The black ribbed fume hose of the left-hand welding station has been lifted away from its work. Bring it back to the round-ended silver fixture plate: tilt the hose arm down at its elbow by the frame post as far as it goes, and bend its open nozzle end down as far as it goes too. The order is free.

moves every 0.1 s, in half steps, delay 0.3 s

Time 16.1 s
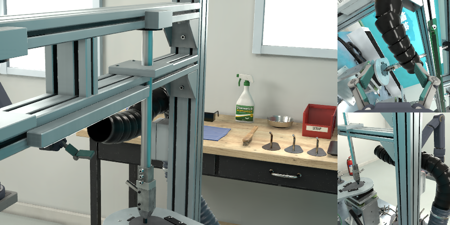C513 R451597587594495465483406470096e355549643

R515496490467506488500
R514496491469506486500
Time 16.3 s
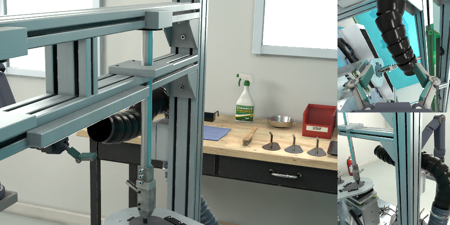C513 R453597586593487465480404482096e364549644

R513496493469508486500e591532505
R514494494469508486500
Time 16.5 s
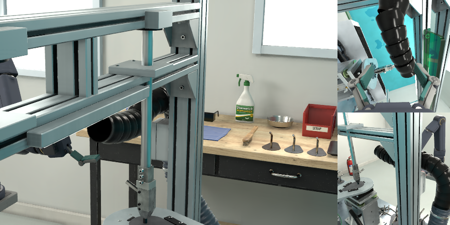C513 R455596585592479466475403494096e375550645

R514492494469510483500
R513490493472510483500
